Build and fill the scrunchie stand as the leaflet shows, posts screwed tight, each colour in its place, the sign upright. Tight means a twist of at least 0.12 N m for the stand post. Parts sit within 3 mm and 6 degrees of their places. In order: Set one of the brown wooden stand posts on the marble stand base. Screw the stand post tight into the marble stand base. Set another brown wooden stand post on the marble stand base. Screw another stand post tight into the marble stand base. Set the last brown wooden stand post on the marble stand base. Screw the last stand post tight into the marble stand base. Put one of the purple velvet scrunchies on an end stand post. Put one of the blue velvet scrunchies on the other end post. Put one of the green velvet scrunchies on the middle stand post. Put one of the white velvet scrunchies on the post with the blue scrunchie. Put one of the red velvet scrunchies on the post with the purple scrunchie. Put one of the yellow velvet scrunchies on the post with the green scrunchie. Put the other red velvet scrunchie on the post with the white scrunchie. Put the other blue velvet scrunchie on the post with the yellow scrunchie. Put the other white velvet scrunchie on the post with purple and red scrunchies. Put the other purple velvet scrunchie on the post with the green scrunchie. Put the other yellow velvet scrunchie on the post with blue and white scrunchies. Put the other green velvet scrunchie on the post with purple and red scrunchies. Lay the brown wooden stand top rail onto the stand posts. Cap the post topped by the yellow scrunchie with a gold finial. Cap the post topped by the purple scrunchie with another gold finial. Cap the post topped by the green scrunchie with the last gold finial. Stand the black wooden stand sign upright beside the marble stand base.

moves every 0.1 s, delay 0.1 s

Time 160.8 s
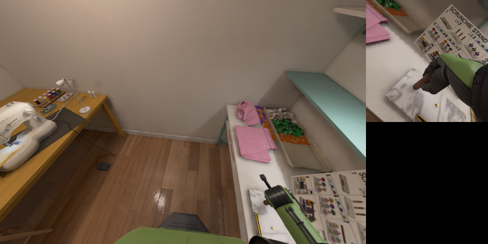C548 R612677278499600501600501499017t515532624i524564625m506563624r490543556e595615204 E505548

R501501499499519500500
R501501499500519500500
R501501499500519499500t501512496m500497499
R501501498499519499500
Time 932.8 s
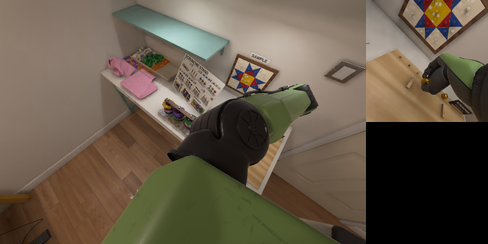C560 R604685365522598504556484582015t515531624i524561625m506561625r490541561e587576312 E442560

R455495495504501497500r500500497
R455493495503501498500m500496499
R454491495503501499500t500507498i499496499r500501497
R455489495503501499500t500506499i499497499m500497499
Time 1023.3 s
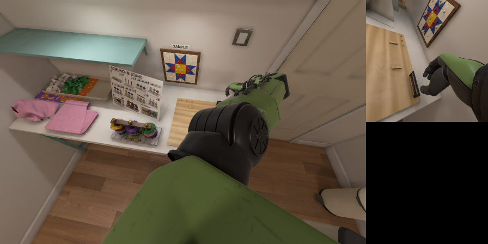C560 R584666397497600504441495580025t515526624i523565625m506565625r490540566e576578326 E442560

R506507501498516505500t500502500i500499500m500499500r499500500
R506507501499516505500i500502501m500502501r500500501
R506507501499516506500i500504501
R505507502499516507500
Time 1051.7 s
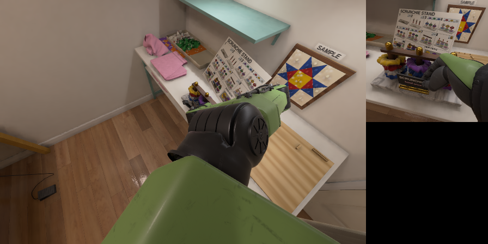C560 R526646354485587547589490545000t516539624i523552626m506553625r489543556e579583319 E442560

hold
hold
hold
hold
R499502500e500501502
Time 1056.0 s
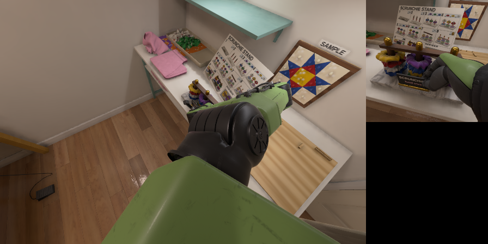C560 R526646354483586548589492546000t516540623i524551625m506553625r489543556e579582320 E442560

R501502499500500501500
hold
R501502500500500500500
hold
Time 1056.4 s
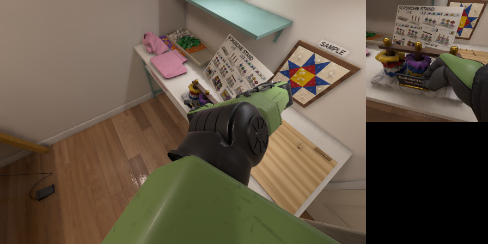C560 R526646354482586548589493545000t516540623i524551625m506553625r489543556e579581320 E442560

R501502500
R501501500
R501499500
hold
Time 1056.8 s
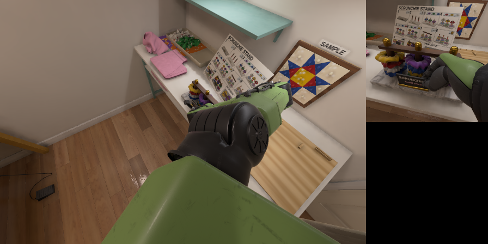C560 R526646354482586548589493545000t515540623i524551625m506553625r489543556e579581321 E442560

hold
hold
R500500500500501500500
R499500500500503500500
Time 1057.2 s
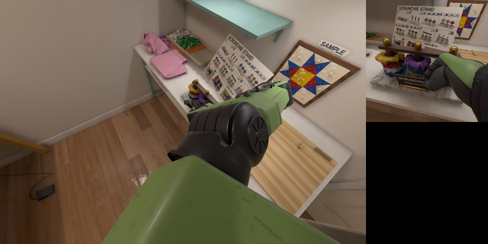C560 R526646354483586549589493545000t515540623i524550625m506553625r489543556e579581320 E442560

R499500500500503500500
R500499500500503500500
R500500500
R500501500
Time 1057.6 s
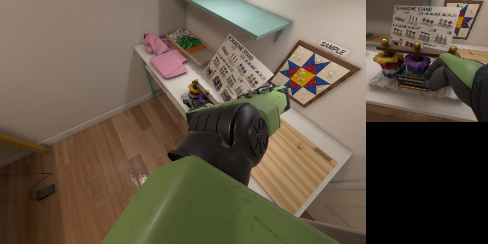C560 R526646354485586549591492541000t515540623i524550625m506553625r489543556e579585318 E442560

R500502501
R500502500
R500502500499500501500
R501502499
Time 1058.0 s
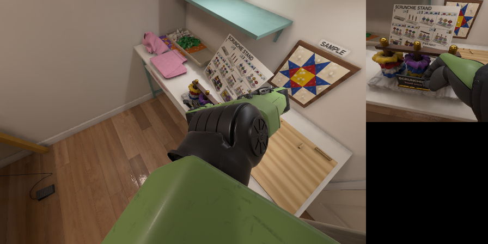C560 R526647354484586549591493541000t515540623i524550625m506553625r489543556e579585318 E442560

hold
hold
R500500500
R500501501499500499500
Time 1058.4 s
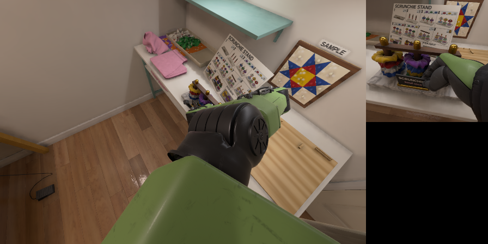C560 R526647354484586549591493541000t515540623i524550625m506553625r489543556e579585318 E442560

R499501501499500498500
R499501501499500498500
R499502501499500499500
R499502501499500499500
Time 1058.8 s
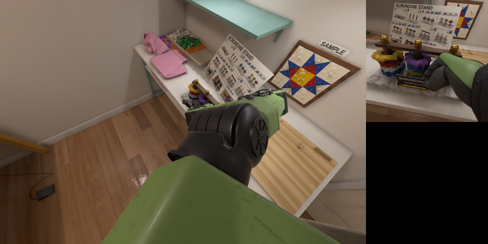C560 R526648354487587547591491541000t515540623i524550625m506553625r489543556e578587317 E442560

hold
hold
R500501500
hold
R500500500
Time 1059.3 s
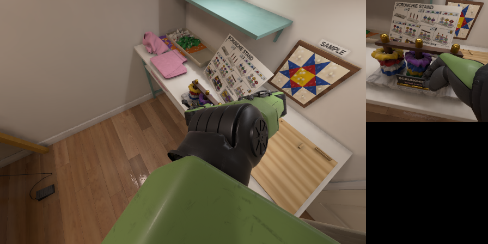C560 R526649354487588547591491541000t515540623i524550625m506553625r489543556e578588316 E442560

hold
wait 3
R501501500
hold
hold
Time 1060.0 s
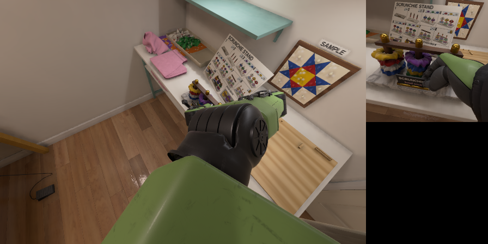C560 R526649354487587547591491541000t515540623i524550625m506553625r489543556e578588316 E442560

hold
R500501500
R500502500
R500503500
hold
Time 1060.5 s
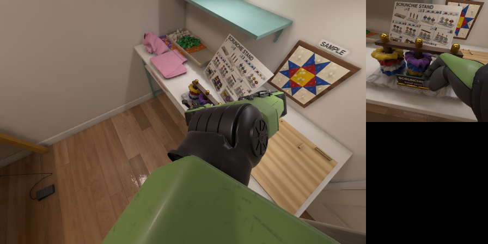C560 R526649354487588547591491541000t515540623i524550625m506553625r489543556e578588316 E442560

hold
hold
R501503500
R501505500e500504499
hold
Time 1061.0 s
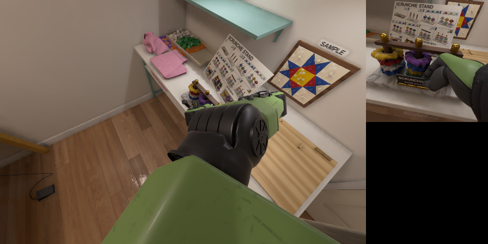C560 R526649354487588547591491541000t515540623i524550625m506553625r489543556e578588317 E442560

Rt500518492i496487494m500491495
R501503501499500500500
R501503501
hold
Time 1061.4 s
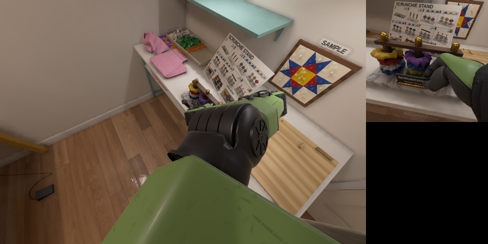C560 R526648354487587547591491541000t515540623i525550625m507553625r489543556e578588317 E442560

hold
R501500501e500499499
R501497501e500495499
R501495501t501519492m499492496
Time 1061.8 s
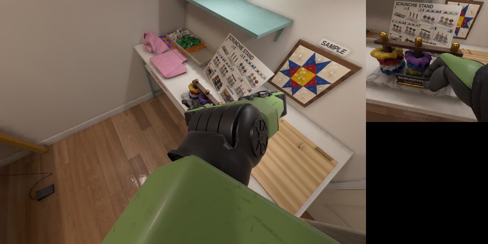C560 R526649354487588546591491541000t514539623i525550625m507553625r489543556e578588316 E442560

R500496500e500496500
hold
Rt502520492
hold
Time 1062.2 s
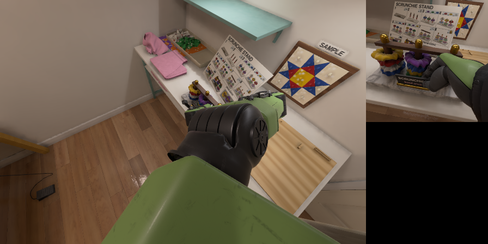C560 R526649354487588546591491541000t514539623i525550625m507553625r489543556e578588316 E442560

R500499500
hold
R501500500
R501501500t503520492i495487494
R501502500
R500503501500500501500
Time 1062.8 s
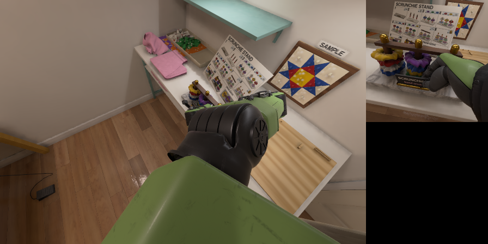C560 R526649354487588546591492541000t515539624i525550625m507553625r489543556e578588316 E442560

R500503501
hold
R500501500
Rt504520492i494486494
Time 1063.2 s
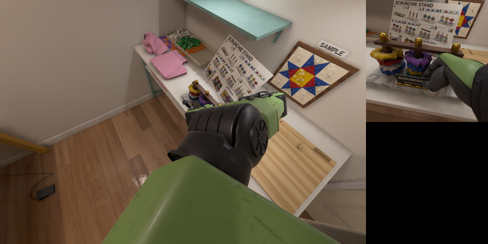C560 R526650354486588546591493541000t515539624i525550625m507553625r489543556e578588316 E442560

hold
hold
R500500500500500500500t502511496i498492497m499495498
Rt500501500i501499500m500499500
Rt500499500i501501500m500501500
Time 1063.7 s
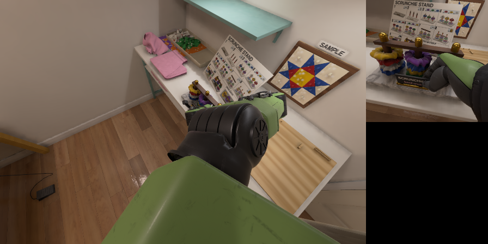C560 R526650354486588546591493541000t515539624i524551626m507553625r489543556e578588316 E442560

Rt500497500i501502500m500503500
Ri501505500m500503499
hold
Ri502508501
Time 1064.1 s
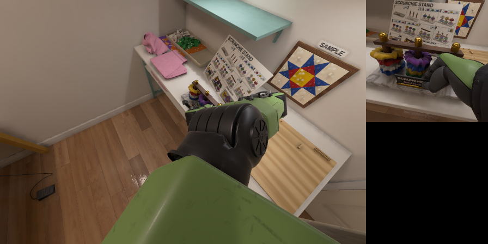C560 R526650354486588546591493541003t515535624i524551626m507556625r489543556e578588316 E442560

Ri502507500m500502500
Ri501505500
Rt500502500
Ri499498499
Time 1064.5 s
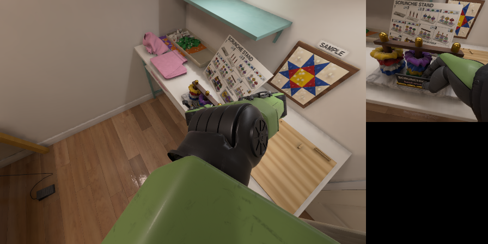C560 R526650354486588546591492541006t515535624i525556626m507557624r489543556e578589316 E442560

hold
Rm501501501
hold
hold
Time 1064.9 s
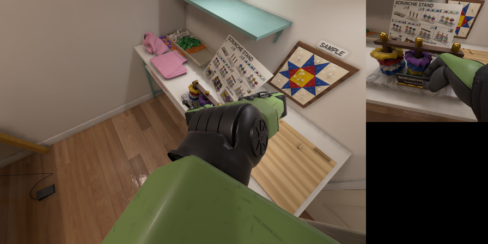C560 R526650354487588546591492541004t515537624i525554625m508558625r489543556e578589316 E442560

hold
R500498500
R500494500m499500500e501492500
R500490500m499499500e501488500
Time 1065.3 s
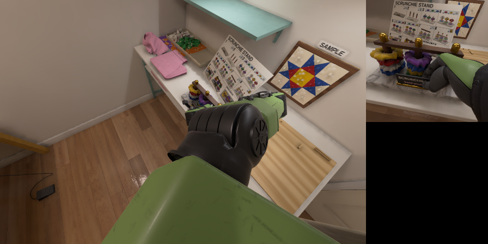C560 R526650354486588546591492541004t515537624i525554625m508558625r489543556e578588316 E442560

R500492500
hold
hold
hold
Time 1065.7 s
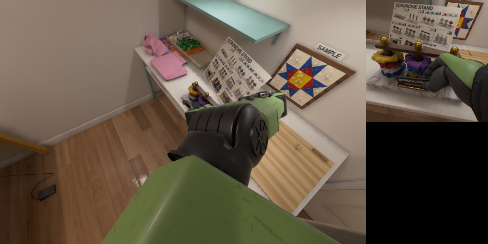C560 R526650354486588546591492541004t515537624i525554625m507557625r489543556e578588316 E442560

hold
hold
hold
R500501500
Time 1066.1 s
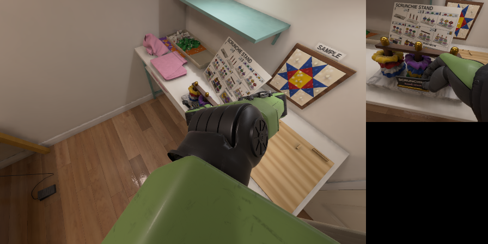C560 R526650354486588546591492541004t515537624i525554625m507557625r489543556e578588316 E442560

R500502500499500501500
R500503499
R500503499499500501500
R500503500
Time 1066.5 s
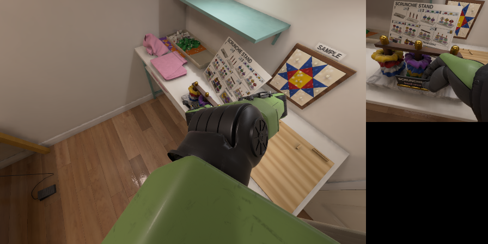C560 R526651354485588545591494541004t515537624i525554625m507557625r489543556e578589315 E442560

R500502500
R500502500
hold
hold
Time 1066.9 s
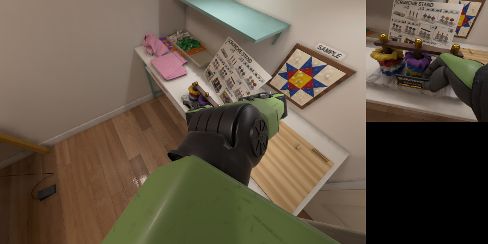C560 R526652354485588545591494541004t515537624i525554625m507557625r489543556e578589315 E442560

hold
Rt499491500i499504500m500500499
hold
Ri499504500
Ri499504500
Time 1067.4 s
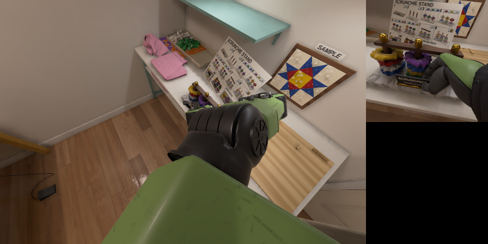C560 R526652354485588545591494541013t514529624i524558625m507556624r489543556e578589315 E442560

Ri499504500
Ri498503500
Ri498502500
hold
hold
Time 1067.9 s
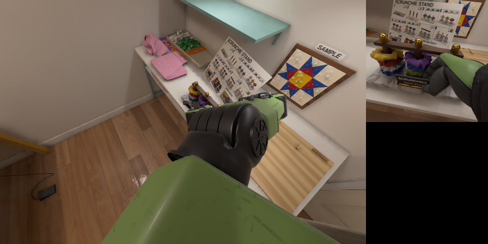C560 R526652354485588545591494541016t514528624i521562625m507556624r489543556e578589315 E442560

R500498499e500497499
R500493499e500492499
R500485500e500485500
R500478500e500479501
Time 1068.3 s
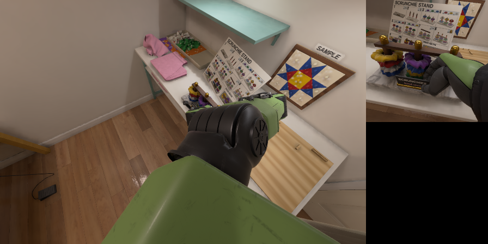C560 R526652354485588545591494541016t514528624i521562625m507557624r489543556e578589315 E442560

R500473500e500475502
R500474500e500476502
R500476501e500477501
R500477501e500478500
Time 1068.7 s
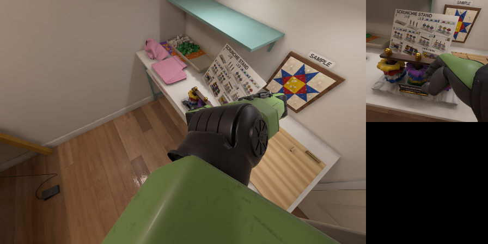C560 R526651354485588546591494541016t514528624i521562625m507557624r489543556e578589315 E442560

R500476500e500477501
R500476500e500477500
R500477500e500477500
R500480500e500479499
